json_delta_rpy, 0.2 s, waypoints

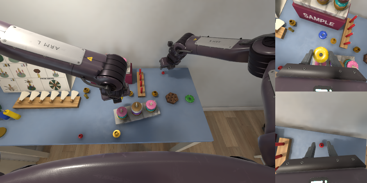R 698 -205 62, 41 9 -91, 22 -98 0, 38. L 436 85 144, 41 9 -91, 22 -98 0, 54. Base. Head -2 56. Camera 128 -4 633, 55 -2 -83, -4 -100 0

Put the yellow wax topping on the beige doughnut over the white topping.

{"right": {"position": {"x": -0.4, "y": 0.0, "z": -0.9}, "rotation": {"roll": -0.1, "pitch": 0.0, "yaw": 0.0}}, "left": {"position": {"x": -11.2, "y": -39.6, "z": 10.6}, "rotation": {"roll": 0.0, "pitch": -0.2, "yaw": -0.2}, "grip": 0.47}, "base": {"forward": 0.0, "left": 0.1, "turn_left": 0.0}}
